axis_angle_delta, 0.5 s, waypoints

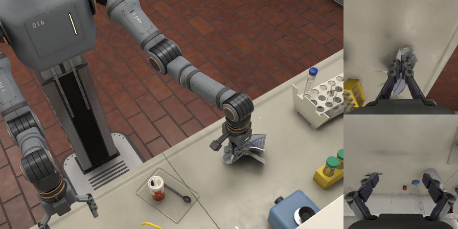R 642 -217 1066, 27 0 -96, 0 100 0, 106. L 655 305 968, 1 0 -100, -99 -15 -1, 2. Camera 1173 -160 2029, -56 28 -78, 53 84 -8

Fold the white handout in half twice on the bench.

right position: 0.0 0.0 0.0; rotation: -0.92 -0.38 -0.07 0.1; gripper: 10.6
left position: -1.7 1.0 4.1; rotation: 0.01 -0.17 -0.99 14.7; gripper: 0.0
